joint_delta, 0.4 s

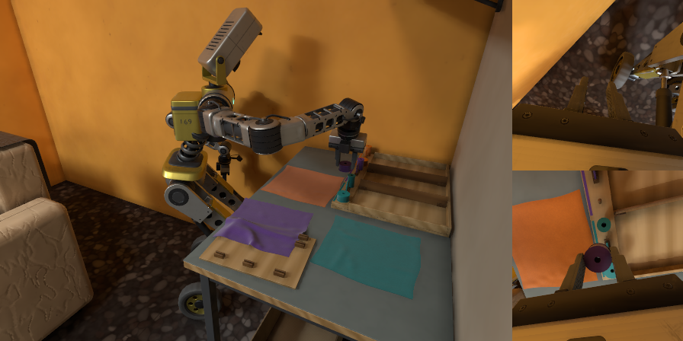R joints 96 59 -89 88 102 -84 -32, 502 -293 870, 11 25 -96, 88 -48 -2, 40. L joints -62 14 0 125 0 -69 20, 30 288 509, -8 14 -99, 11 -98 -15, 30. Torso joints 264. Base. Camera 173 -1263 1321, 2 90 -44, 100 -3 -1

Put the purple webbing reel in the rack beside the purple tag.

R498351489367488484526494 L502500500496500502500500 T502 B500500500
